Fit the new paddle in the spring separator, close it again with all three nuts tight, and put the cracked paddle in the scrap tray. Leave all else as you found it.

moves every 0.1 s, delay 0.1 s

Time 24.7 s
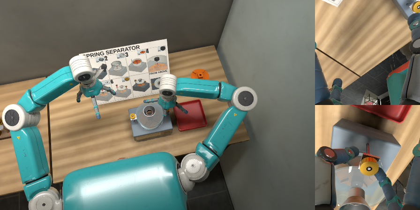C567 R508771362501600497474497403034t500475623i591500613m500523623r395500599e579720349 L434732359500600500598500521126t500573623i596500609m500427623r404500609e376708329

Rm500495498r507500507
R501499501500499500500r504500504
Rr502500502
R502499500500499500500t500493500m500501498r501500501
R501499499500497500500t500490500m500505498r501500501
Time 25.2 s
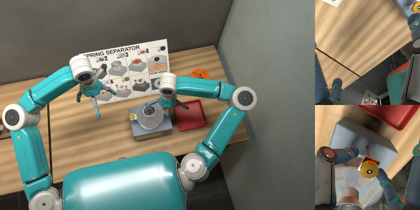C567 R509770363502600496491497400039t500474623i591500613m500526623r402500607e579720349 L434732360500600500598500521126t500573623i596500609m500427623r404500609e376709329

R501500499500496500500m500507498r501500501
R501500498500495499500m500507499
R501499497500495499500m500505501
R501499497500494500500
R501499496500494500500
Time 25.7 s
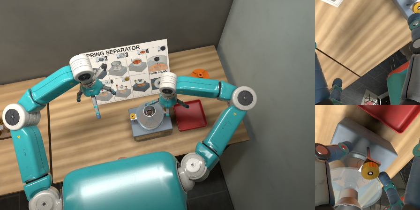C567 R509770364502600497496497400056t500465623i591500613m500534622r402500607e578721349 L434732360500600500598500521126t500573623i596500609m500427623r404500609e376709329

R501499495500493499500r502500501
R500499495500493499500
R500499494500493500500
R501500493r503500502
Rr503500502
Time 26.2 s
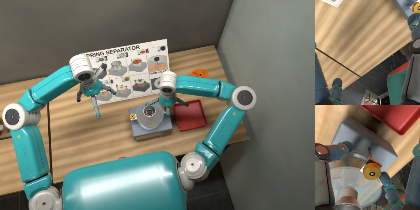C567 R509770365501600496500496400056t500465623i591500613m500535623r402500607e578721349 L434732360500600500598500521126t500573623i596500609m500427623r404500609e376708329

Rr503500502
Rr503500502
R501498498500500500500r504500502
Rr504500502
Rr503500501
Rr498500497
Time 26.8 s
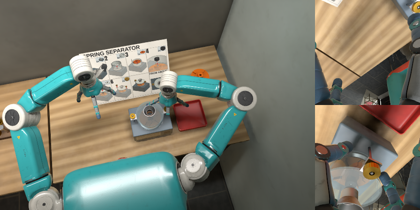C567 R509770365501600496499496400056t500465623i591500613m500535623r409500613e578721349 L435732360500600500598500521126t500573623i596500609m500427623r404500609e376708329

Rr497500496
Rr496500494
Rr495500493
R499499497501500500500r493500492
R498498495501503500500r493500491
R497498493500505500500r492500490
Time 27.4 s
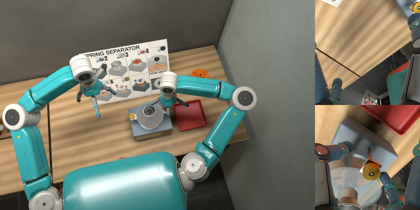C567 R509770365501600497497497400056t500465623i591500613m500535623r408500613e578721349 L435732360500600500598500521126t500573623i596500609m500427623r404500609e376708329

R497498492500505500500r491500489
R496498493r490500488
R496497493r489500487
R500498499500499500500r488500486
Rr487500485
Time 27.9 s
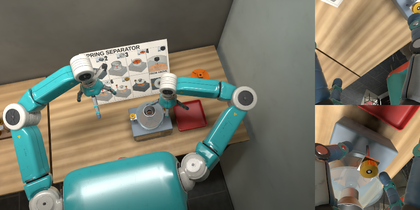C567 R509771363501600496490496401056t500465623i591500613m500535623r406500611e579721349 L435732360500600500598500521126t500573623i596500609m500427623r404500609e376708329

Rr487500484
Rr490500486
Rr491500487
Rt500492500m500508500r498500496
R500499499500497500500t500486500m500514500r504500505
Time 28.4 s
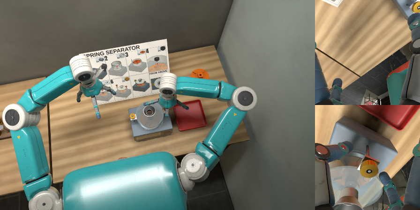C567 R509770363501600496492496400059t500464623i591500613m500536623r395500599e578721349 L434732360500600500598500521126t500573623i596500609m500427623r404500609e376708329

R500499499500496500500r506500507
R500499499500496500500m500509500r504500505
R500499499500496500500t500497500r504500504
R501499498500495500500r505500505
R501499497500494499500r506500505
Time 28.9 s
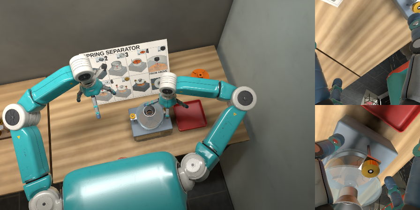C567 R508770364501600496498496400085t500451623i591500613m500549623r399500604e578721349 L434732360500600500598500521126t500573623i596500609m500427623r404500609e376708329

R501500496500494499500r506500505
R502500496500493499500
Rr505500505
R502501494500495499500
hold
Rr505500504
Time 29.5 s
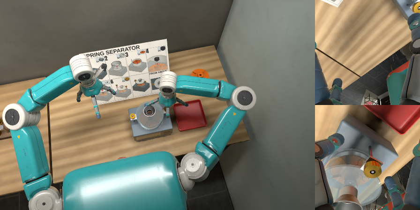C567 R508770365500600496501496400085t500451623i591500613m500549623r401500606e578721349 L434732360500600500598500521126t500573623i596500609m500427623r404500609e376708329

R502500493
R500498498500500500500r507500505
Rr508500506
Rr508500506
hold
hold
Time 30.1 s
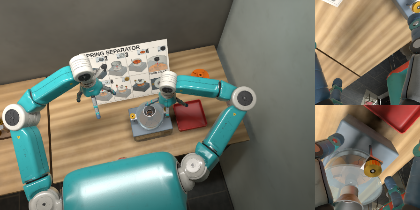C567 R508770365500600496500496400085t500451623i591500613m500549623r407500610e578721349 L434732360500600500598500521126t500573623i596500609m500427623r404500609e376708329

hold
R502498498
Rr504500503
hold
Rr503500503
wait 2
R501498497500501500500
R501498495500506500500r503500503
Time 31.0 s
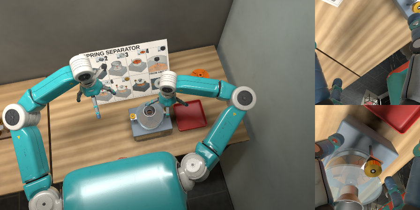C567 R508769365500600496500496400085t500451623i591500613m500549623r406500610e578721349 L434732360500600500598500521126t500573623i596500609m500427623r404500609e376708329

R501499493501510500500
R500499500500497500500r500500501
Rr502500501
Rr501500500
R501499499r499500499
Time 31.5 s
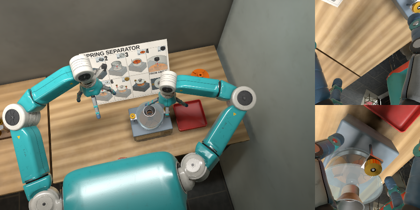C567 R508769365500600496498496400085t500451623i591500613m500549623r407500611e578721349 L434732360500600500598500521126t500573623i596500609m500427623r404500609e376708329

hold
R501500498500496499500r498500498
R501500498500489500500
R501499498500483500500r498500498
R501499495500479499500
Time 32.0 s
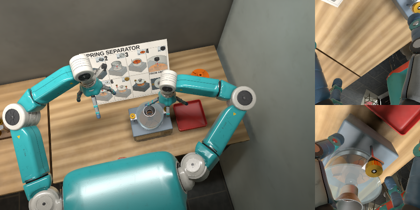C567 R508769366500600496509496400085t500451623i591500613m500549623r405500610e578722350 L434733360500600500598500521126t500573623i596500609m500427623r404500609e376709329

R501499492500476499500
R500500491500475499500r502500501
R500502491500478499500
R500503492501485498500r502500501
R501503492m500496500r502500501
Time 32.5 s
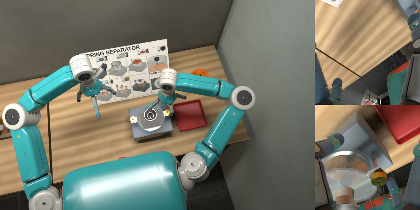C567 R507768366499600495535496406089t500451623i591500613m500553623r404500609e578722350 L434732360500600500598500521126t500573623i596500609m500427623r404500609e376708329

R502502492501493498500m500495500r502500501
R500499493r497500497
Rm500499500r493500493
Rt500503500i505500496m500494500r491500492
R499498495
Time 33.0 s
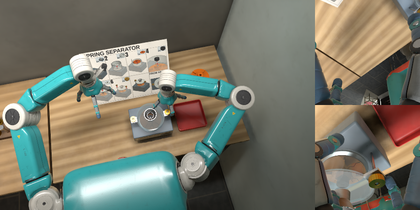C567 R508770366501600496537496407085t500451623i591500613m500549623r413500616e577723350 L434732360500600500598500521126t500573623i596500609m500427623r404500609e376708329

R499498497500497500500t500504500r491500493
R499498496500498500500t500504500m500500501
R499497496500498500500t500504500m500501500
R499497496500498500500t500505500m500501500
R498497497500498501500t500505500
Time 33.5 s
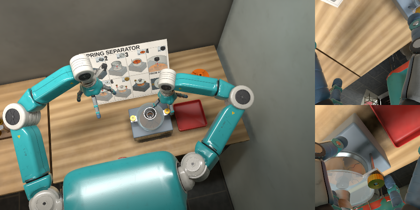C567 R508770367503600495534494406076t500457623i596500609m500547623r412500616e576723351 L434732360500600500598500521126t500573623i596500609m500427623r404500609e376708329

R498497496500498501500t500505500
R499496496500498501500t500505500
R499496496500498500500t500505500
R499496497500499500500t500505500
R498497497t500505500
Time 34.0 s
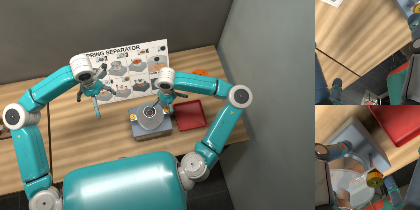C567 R508771369505600494530492405068t500465623i596500609m500547623r412500615e575724352 L434732360500600500598500521126t500573623i596500609m500427623r404500609e376708329

R498496496500498501500t500505500
R498496496500498501500t500505500
R498497497501499501500t500505500
R498497498501499501500t500505500
R498498499500499500500t500505500
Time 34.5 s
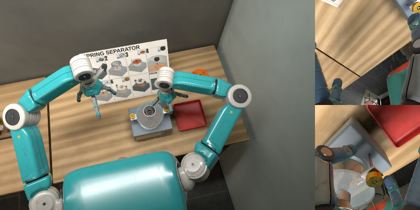C567 R508771369506600494527492404060t500473623i596500609m500547623r411500615e575724352 L435732360500600500598500521126t500573623i596500609m500427623r404500609e376708329

Rt500505500
R499498498500500501500t500505500
Rt500505500
R499497499t500505500
R499497499t500505500
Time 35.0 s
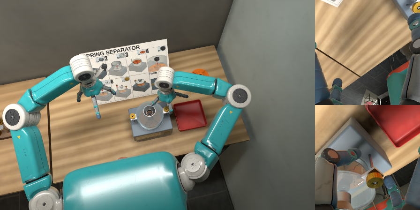C567 R508771369506600493527492404054t500480623i596500609m500547623r408500613e575724352 L435732360500600500598500521126t500573623i596500609m500427623r404500609e376709329

R499497499500500500500t500505500
Rt500505500
R499498499t500505500
Rt500505500
Rt500505500
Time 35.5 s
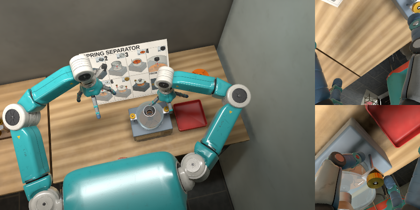C567 R508772369507600493526491404045t500488623i596500609m500547623r407500611e574724353 L434732360500600500598500521126t500573623i596500609m500427623r404500609e376708329

Rt500505500
R500498499t500505500
Rt500505500
Rm500498500
Rt500506496i499500501m500488499r498500498
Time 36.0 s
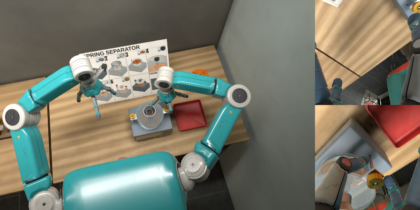C567 R509772370506600493526491404038t500495623i596500609m500546623r406500611e574724353 L434732360500600500598500521126t500573623i596500609m500427623r404500609e376708329

R500498499500500500500t500512492i497500503m500476496r501500501
Rt500518487i494500505m500467491r504500503
Rt500513491i493500505m500470491r505500504
Ri494500504r504500503
Rt500500501i495500504r504500503
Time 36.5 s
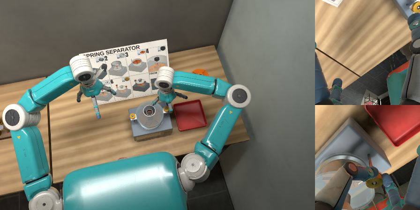C567 R509772369507599492525490404013t500512611i590500614m500539623r412500616e574724353 L435732359500600500598500521126t500573623i596500609m500427623r404500609e376708329

R499498501501500500500i494500504r502500501
R500498501t500499501
R500498501501500500500r501500501
Ri496500502
R500499501i496500502
R500499501501500500500i496500502
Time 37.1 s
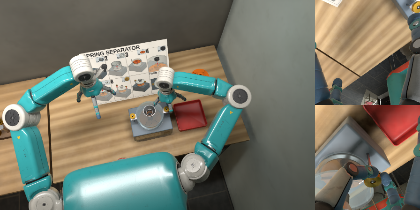C567 R509771368507599491525490404011t500512612i582500619m500536623r415500617e575724352 L435732359500600500598500521126t500573623i596500609m500427623r404500609e376708329

Ri496500502
R500498500i496500502
R500498500500500500500
hold
hold
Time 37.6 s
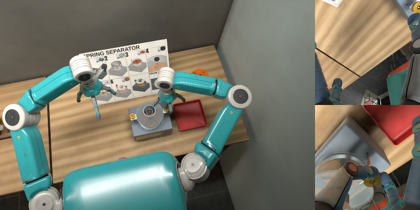C567 R509772368506599491523490403010t500511613i577500622m500535623r415500617e575724352 L435732360500600500598500521126t500573623i596500609m500427623r404500609e376709329

R499498500501500500500i499500500
R500498500
hold
hold
R500498500500500501500
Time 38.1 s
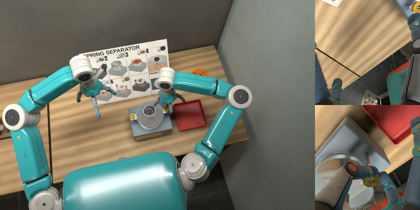C567 R510772368506599491522490403010t500511613i575500622m500534623r415500617e575724352 L434732359500600500598500521126t500573623i596500609m500427623r404500609e376708329

hold
hold
hold
R499498500501497500500
R499498500501493500500
R500498499500489500500
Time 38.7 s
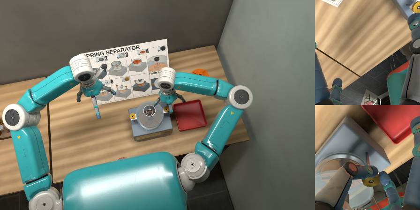C567 R510771368506599492522490403010t500511613i575500622m500534623r415500618e576724352 L434732360500600500598500521126t500573623i596500609m500427623r404500609e376708329

R501499498500487500500
R501499497500485500500t500503499m500474490
R499498495499484499500m500484494
R501498495500503500500
Rm500488495
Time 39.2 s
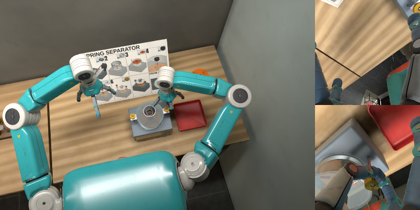C567 R509771370507600493535491407000t500511614i575500622m500519618r415500617e575724352 L434733360500600500598500521126t500573623i596500609m500427623r404500609e376708329

R501499495m500487494
hold
Rm500486493
R500498499500501500500t500501498i501500500m500488494
Rt500484506i508500496m500501500r497500498
